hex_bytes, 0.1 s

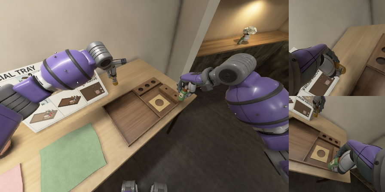R 190 356 313, 0 100 0, -46 0 89, 24, tips 16 26 124, 21 64 125, 4 66 125, -12 61 122. L -176 370 444, -3 100 1, 24 1 -97, 24, tips 15 -27 124, 21 -64 125, 4 -67 126, -12 -60 122. Base. Head 3 51. Camera 520, 0 77 63, 100 0 0

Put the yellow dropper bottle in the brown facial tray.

856946854800800800E758008008008008008008008008008008008007CD79C870800800800E83800800800800800800800800800800800800800800800800800
